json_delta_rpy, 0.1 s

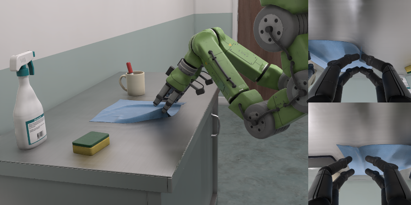R 577 220 46, 43 39 -82, -68 73 -1, 30, tips 18 -25 147, 18 21 147, -18 21 147, -18 -21 147. L 475 333 48, 42 39 -82, -68 73 0, 1, tips 18 9 146, 18 -7 145, -18 -6 145, -18 6 145. Camera -566 916 400, 85 -45 -27, -48 -88 -4

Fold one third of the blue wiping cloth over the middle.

{"right": {"position": {"x": 1.1, "y": -2.0, "z": -0.8}, "grip": 0.41}, "left": {"grip": 0.00}}
